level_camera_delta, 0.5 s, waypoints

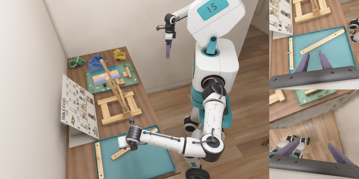R 195 812 1255, 0 100 0, 23 0 97, 128. L -106 919 524, -19 93 32, 96 11 25, 42. Base. Camera 1042, -6 69 72, 100 9 0

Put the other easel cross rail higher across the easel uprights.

R500500500 L444534408501490488500 B502500499
